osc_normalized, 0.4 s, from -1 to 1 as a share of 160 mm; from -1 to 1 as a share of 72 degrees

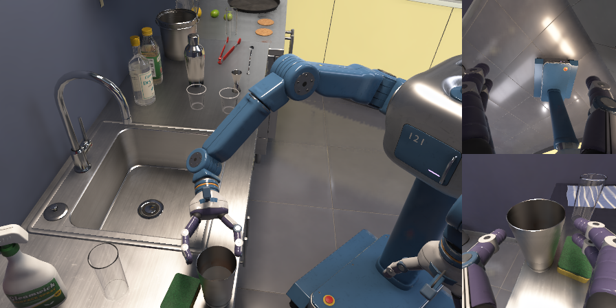R 761 -131 126, 48 84 -26, 87 -49 0, 92, tips 0 -55 146, 12 55 147, -12 55 147. L 547 225 204, 0 0 -100, 0 -100 0, 126, tips 0 75 145, 12 -74 147, -12 -74 147. Camera 1025 277 837, -46 -60 -65, -80 60 0

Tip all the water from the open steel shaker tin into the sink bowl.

[0.078, 0.142, -0.205, 0.000, 0.000, 0.000, -0.14, 0.000, 0.068, -0.004, 0.000, -0.092, -0.004, 0.000, -0.092, -0.004, 0.000, 0.000, 0.000, 0.000, 0.000, 0.000, -1.00, 0.000, 0.000, 0.000, 0.000, 0.000, 0.000, 0.000, 0.000, 0.000]
